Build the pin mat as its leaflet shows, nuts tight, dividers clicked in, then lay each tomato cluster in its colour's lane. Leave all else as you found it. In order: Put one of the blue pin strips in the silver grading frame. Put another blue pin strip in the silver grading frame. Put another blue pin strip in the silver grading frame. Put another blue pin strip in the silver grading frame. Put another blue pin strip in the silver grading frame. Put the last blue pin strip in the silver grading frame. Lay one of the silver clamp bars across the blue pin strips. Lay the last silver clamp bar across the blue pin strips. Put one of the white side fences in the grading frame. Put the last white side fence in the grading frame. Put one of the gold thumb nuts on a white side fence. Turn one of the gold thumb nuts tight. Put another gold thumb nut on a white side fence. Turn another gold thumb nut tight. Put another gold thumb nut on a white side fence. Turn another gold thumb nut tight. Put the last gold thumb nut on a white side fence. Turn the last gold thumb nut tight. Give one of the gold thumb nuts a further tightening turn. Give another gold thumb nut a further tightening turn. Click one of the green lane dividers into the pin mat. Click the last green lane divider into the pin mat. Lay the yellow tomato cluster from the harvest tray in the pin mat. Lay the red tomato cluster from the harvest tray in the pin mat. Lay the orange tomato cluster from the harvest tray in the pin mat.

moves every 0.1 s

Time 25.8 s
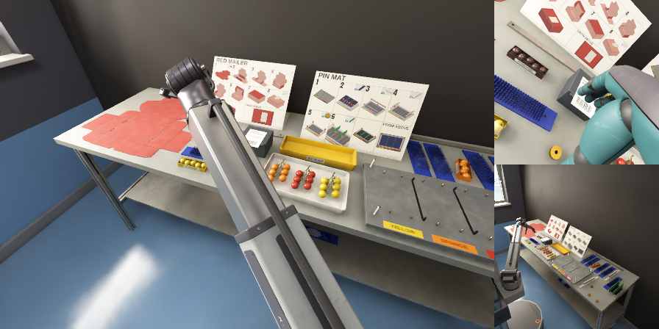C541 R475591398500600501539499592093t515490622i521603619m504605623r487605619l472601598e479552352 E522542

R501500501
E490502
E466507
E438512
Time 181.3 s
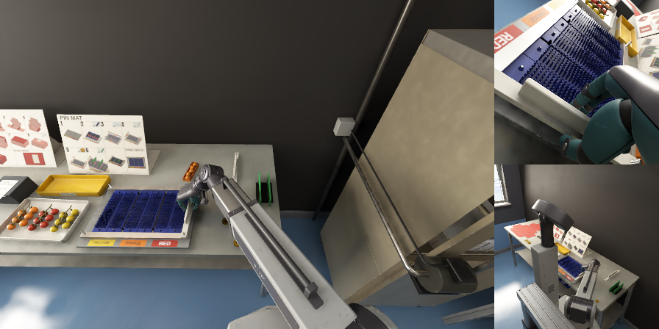C545 R440691378498600498400498508029t515526622i524570623m508571622r491530575l482529568e481638359 E501546

R507469509t500497500i499504499m498503500r500501503l501501501
R515470518i501499500m499499500l501501501
R524481530500500500500m500497500l501501501
R531494538
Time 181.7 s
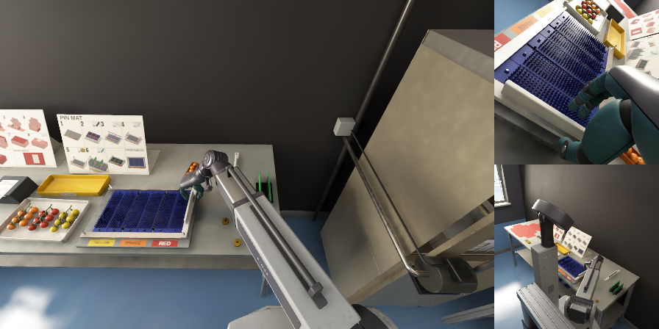C545 R444680383498600499400498508035t515523622i524573623m506574623r492531578l482530569e486628365 E501546

R534499542l500501501
R535500542
R534500541501499499500
R534501541l500501501
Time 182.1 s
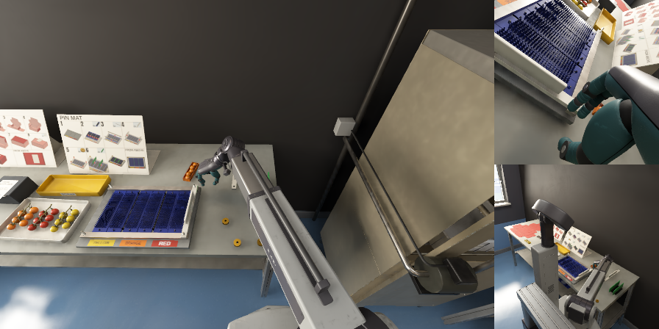C545 R459679401498600499400498508034t515523622i524572623m507573622r492532578l482531570e498628382 E501546

R534501541
R534500541l500501501
R534500541l500501501
R534500541
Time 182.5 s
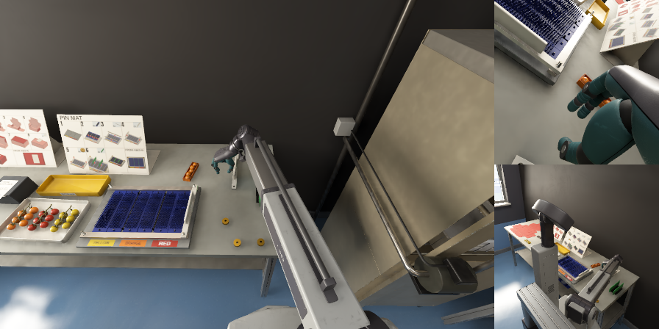C545 R474679418498600499400498507034t515523622i524572623m507573622r492532578l482532570e510629399 E501546

R534500541501500499500
R532500539
R526500531
R519500522
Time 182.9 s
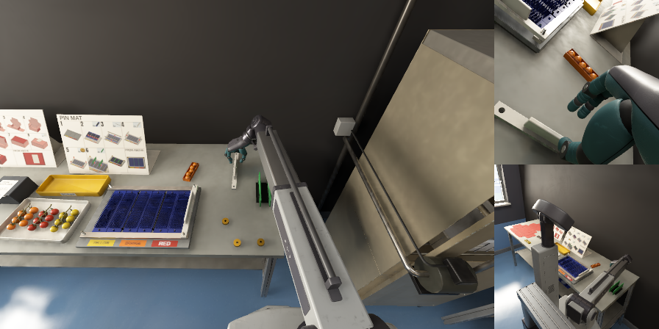C545 R488679436499600500400499507034t515523622i524572623m507573622r491532578l482532571e521629414 E501546

R510500511
hold
R501499500
hold
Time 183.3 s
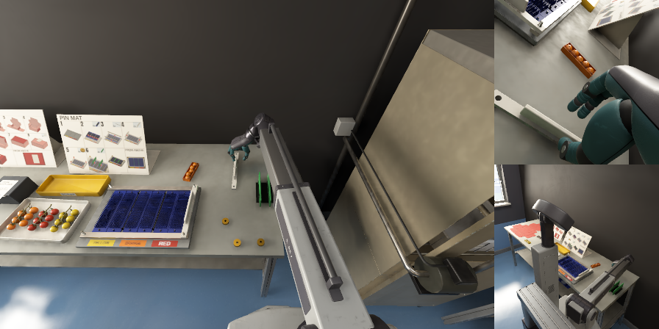C545 R491679440499600500400499507034t515523622i524572623m507573622r491532578l482532571e523629417 E501546

R501500500500499500500
hold
hold
hold
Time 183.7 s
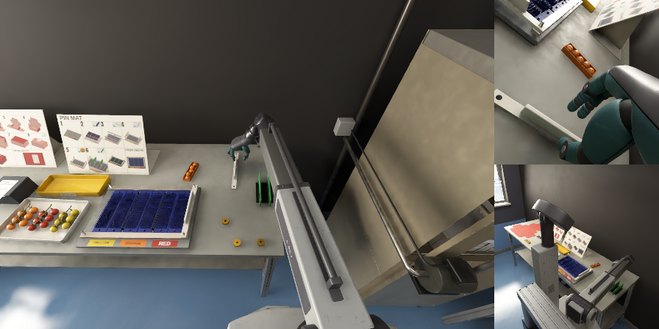C545 R491679440499600500400499506034t515523622i524572623m507573622r491532578l482532571e523629417 E501546

R496511504
R491524508500499500500
R489532510
R490533509501499499500
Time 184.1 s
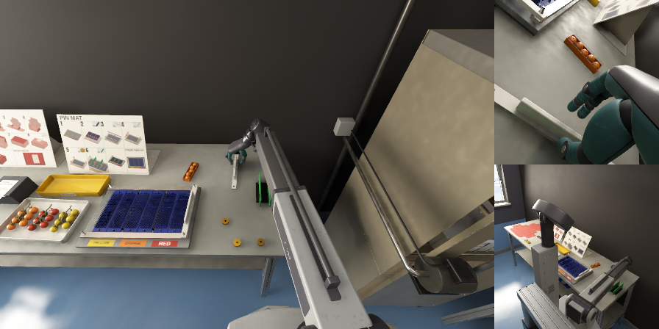C545 R487690443500600500400500505034t515523622i524572623m507573622r491532578l482532571e520636420 E501546

R493530506
R497525503500499500500
R500522501
R501519500
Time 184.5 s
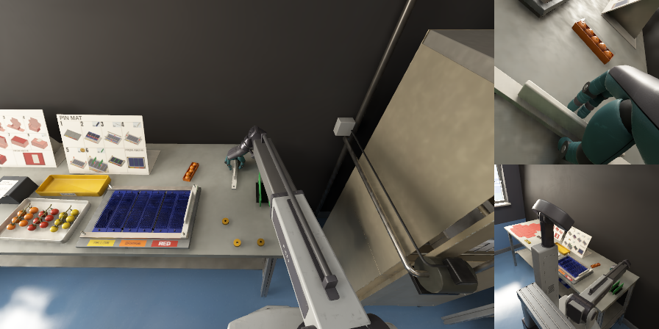C545 R486702444500600500400500503034t515523622i524572623m507573622r491532578l482532571e517647423 E501546

R501512500
hold
hold
Rt501511498i499495499m500495499r500499498l501500499
Rt502523493i498488498m499489497r500499496l501499496
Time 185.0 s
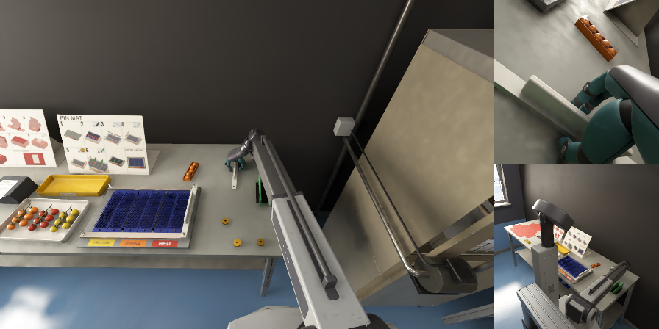C545 R486703444501600500400501503032t515524621i524571623m507572622r492532578l482532570e517649423 E501546

Rt504534486i498482496m499483494l502499496
Rt504527487i498485496m499485495r500499496l502499496
Rt503525488i498483495m499485494r500499496l502500496
Ri498482495m499484494r500499496l501499496
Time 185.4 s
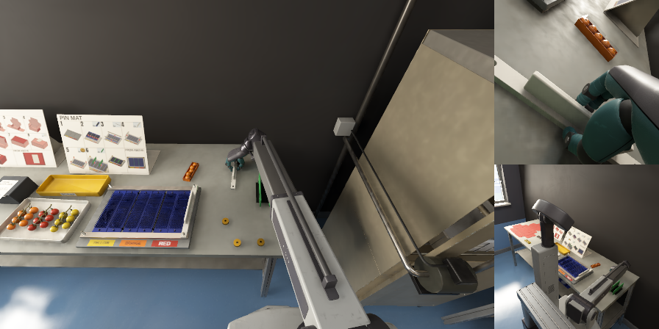C545 R486703444500600500400500503016t516535619i523567622m506567621r492530574l483531566e517649423 E501546

Rt503526488r500499496l501499496
Rt504527487r500499496l501499496
hold
R501500500r500499496
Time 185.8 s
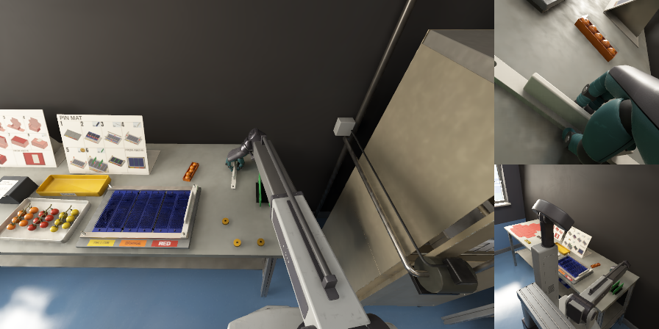C545 R486703444500600500400500503016t515534620i523566622m505566621r492529568l484530559e517649423 E501546

hold
Rt504527486r500500496l501500506
Rl501500506
hold
Rl501500505
Rl502500505
Rl502500505
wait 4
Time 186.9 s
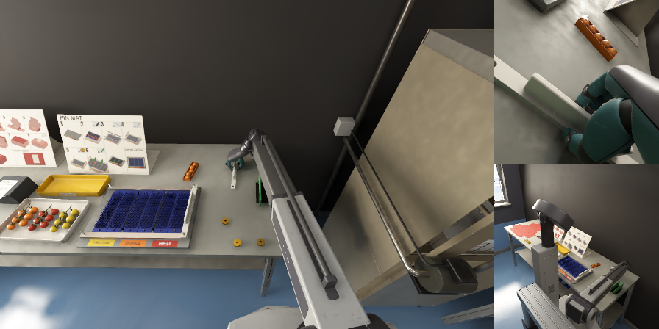C545 R486703444500600500400500503016t515534620i523566622m505566621r493529566l483528567e517649423 E501546

R501488500
R501476500
R501468500
R501466500
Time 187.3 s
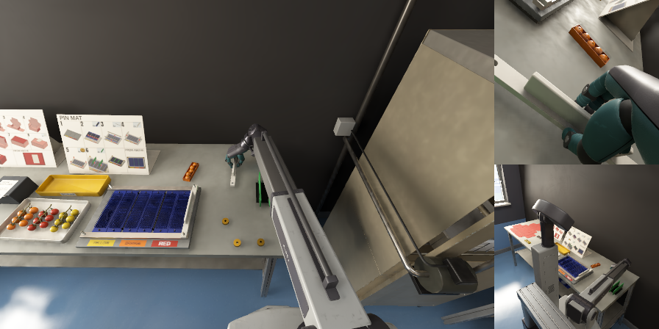C545 R486695444500600500400500504016t516535620i523566622m505565621r493529566l483528567e517642422 E501546

R500465498
R500467493
R499474480
R498482466
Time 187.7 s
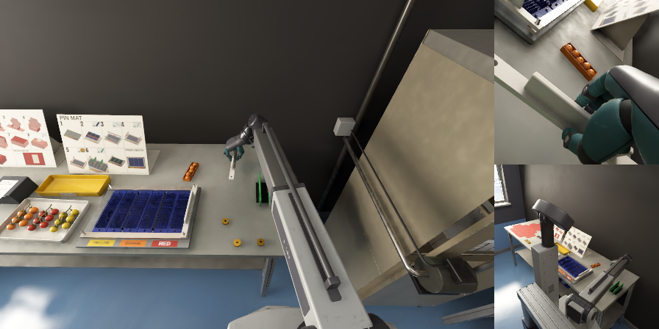C545 R485682442500600500400500504016t516535620i523566622m505565621r493529566l483528567e517630418 E501546

R497491455
R497496450
R497499448499499500500
R496500448
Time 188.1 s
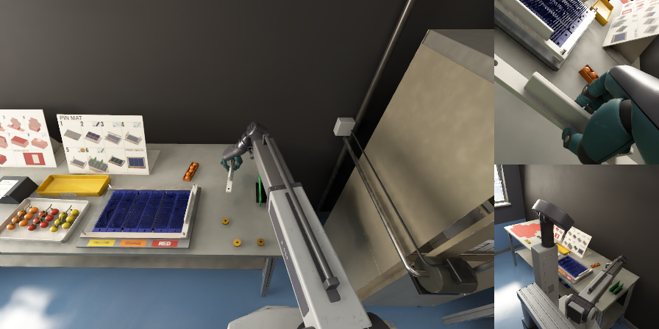C545 R483679418501600500400500503016t516535620i523566622m505565621r493529566l483528567e516628397 E501546

R496500449
R497499451
R498499461
R499500473499499500500
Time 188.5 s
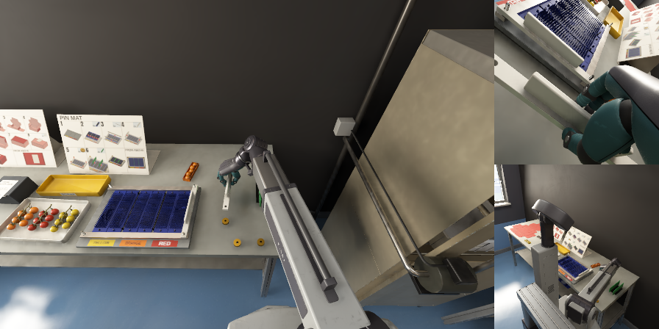C545 R481679398501600500400501503016t516535620i523566622m505565621r493529566l483528567e515627376 E501546

R500500486
hold
hold
hold
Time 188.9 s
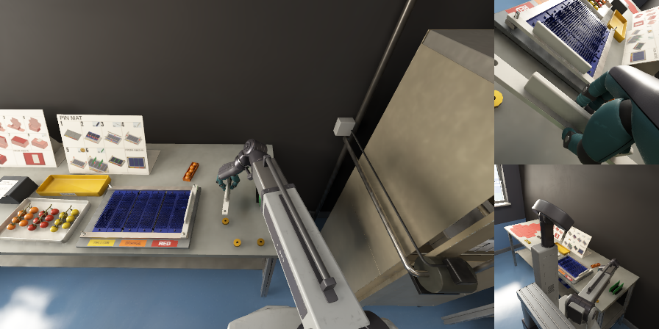C545 R481679394501600500400501502016t516535620i523566622m505565621r493529566l483528567e514627373 E501546

hold
B500502500
B499508500
B498514500
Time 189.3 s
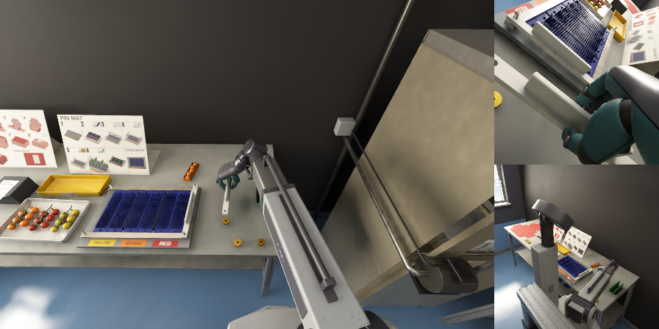C545 R480679394500600500400500502016t516535620i523566622m505565621r493529566l483528567e513627373 E501546

B497519500
B496525500
B496530500
B495535500
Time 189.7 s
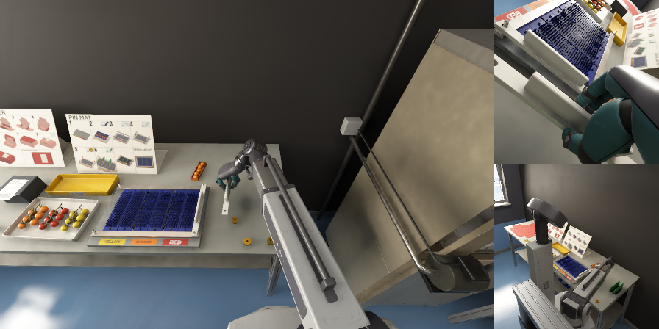C545 R481679394501600500400501502016t516535620i523566622m505565621r493529566l483528567e514627373 E501546

B494539499
B494543499
B494548500
B493551500
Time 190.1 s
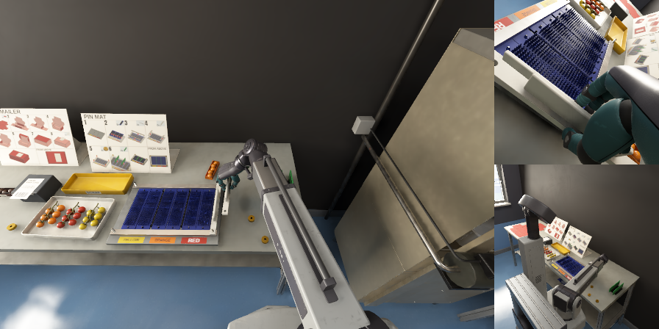C545 R481679394500600500400500502016t516535620i523566622m505565621r493529566l483528567e514627373 E501546

B492554500
B492557500
B492558499
B492559499
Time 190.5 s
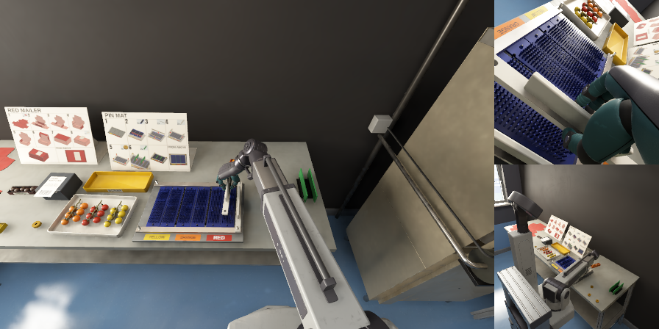C545 R481679394501600500400501502016t516535620i523566622m505565621r493529566l483528567e514627373 E501546

B491561500
B491561500
B492560500
B492560500
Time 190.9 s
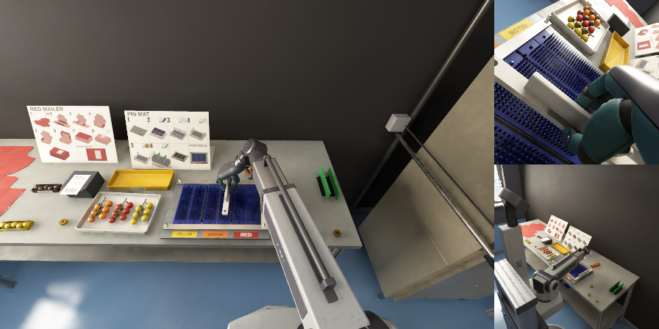C545 R481679394501600500400501502016t516535620i523566622m505565621r493529566l483528567e515627373 E501546

B492559499
B492556499
B492554500
B493551500
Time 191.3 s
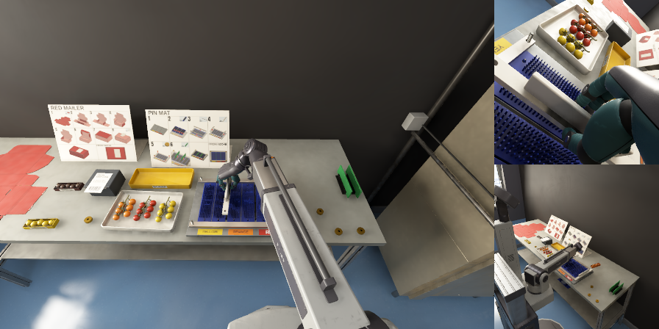C545 R481679394501600500400501502016t516535620i523566622m505565621r493529566l483528567e515627373 E501546

B493548500
B494544500
B494539500
B495535499
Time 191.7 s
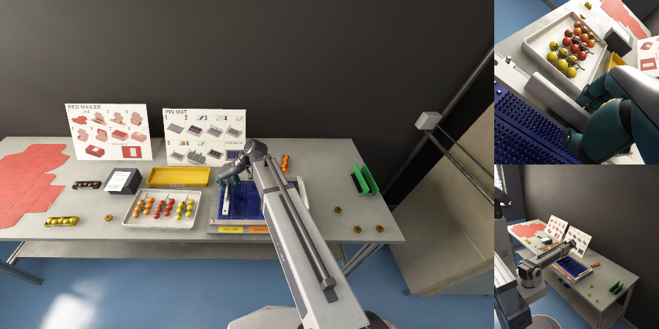C545 R481679394501600500400501502016t516535620i523566622m505565621r493529566l483528567e513627373 E501546

B496530499
B497525500
B497519500
B498514500
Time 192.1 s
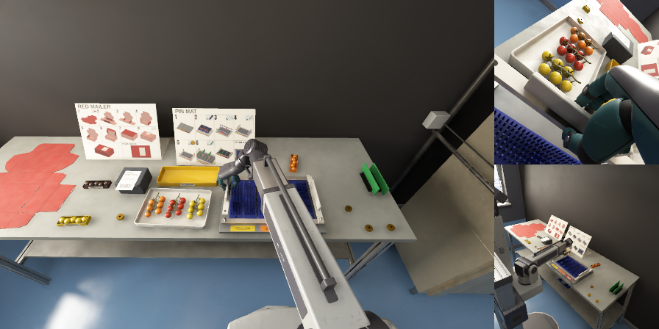C545 R481679394501600500400501502016t516535620i523566622m505565621r493529566l483528567e514627373 E501546

B499508500
hold
hold
hold
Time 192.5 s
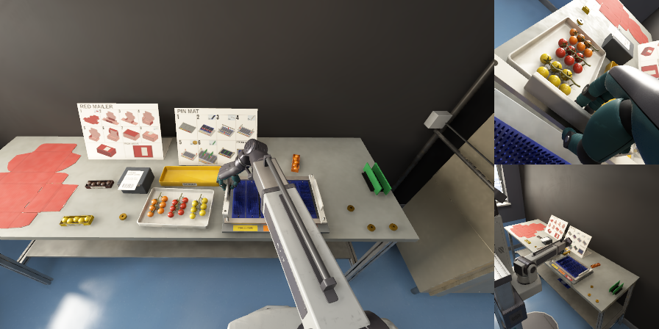C545 R481679394501600500400501502016t516535620i523566622m505565621r493529566l483528567e515627373 E501546

hold
hold
hold
R501505500
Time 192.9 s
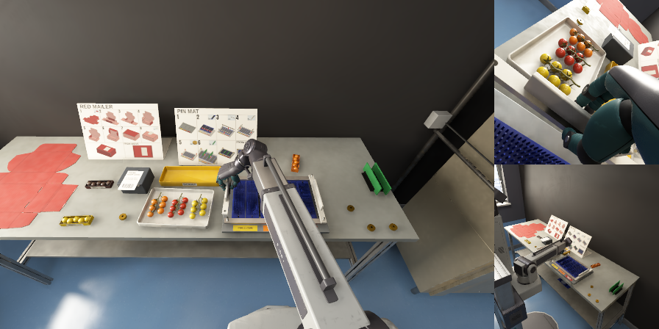C545 R481679394501600500400501502016t516535620i523566622m505565621r493529566l483528567e514627373 E501546

R501510499
R501512500
R501510501
R501506501
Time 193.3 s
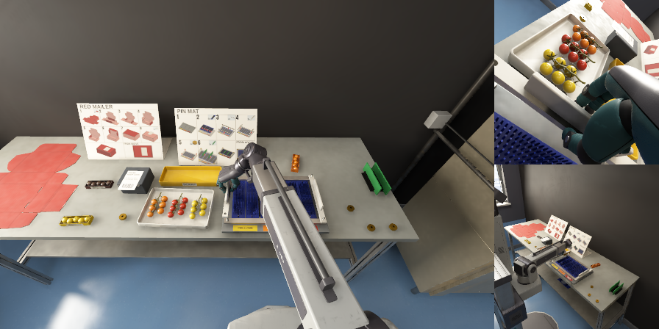C545 R481683394501600499400501502016t516535620i523566622m505565621r493529566l483528567e514631373 E501546

hold
hold
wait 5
R500500501
hold
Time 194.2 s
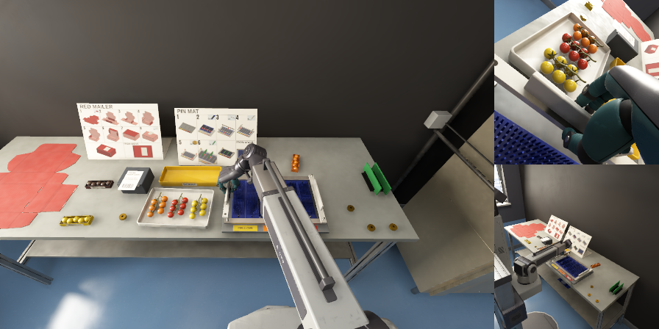C545 R481684394501600500400501502016t516535620i523566622m505565621r493529566l483528567e514632373 E501546

hold
R501499500
R501499500500499500500
R503501500500498501500
R504503500500498502500
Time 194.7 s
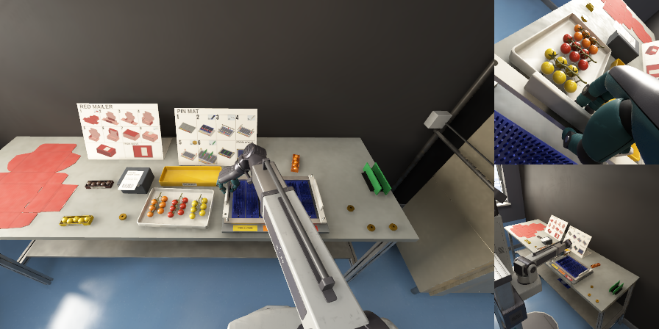C545 R480684394501600500400501501016t516535620i523566622m505565621r493529566l483528567e514632373 E501546

R504504500500498502500
R504503500500498502500
hold
hold
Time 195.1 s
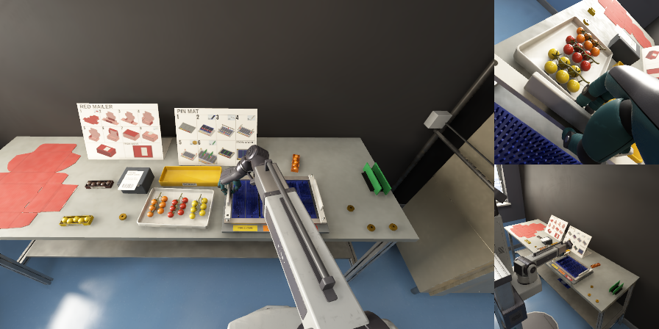C545 R482686393498600500400498498016t516535620i523566622m505565621r493529566l483528567e516634374 E501546

hold
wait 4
R501502501499500500500
R501504501
R500503501
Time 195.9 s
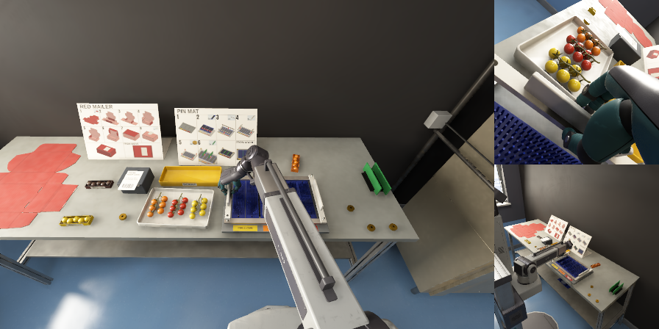C545 R482687394498600499400498498016t516535620i523566622m505565621r493529566l483528567e516635374 E501546

R500502500
R500502500
R500502501
R501501501
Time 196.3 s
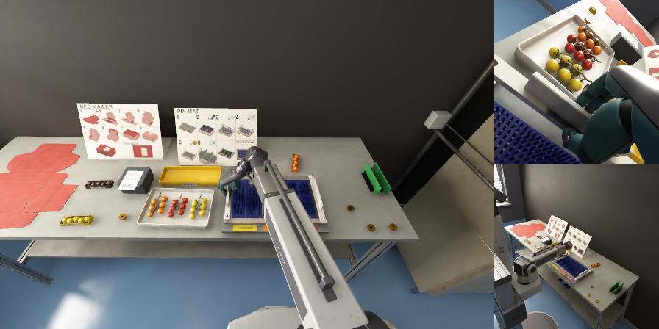C545 R481688394498600499400498498016t516535620i523566622m505565621r493529566l483528567e516636374 E501546

R503501501
R502501500
R500501500
R500502500
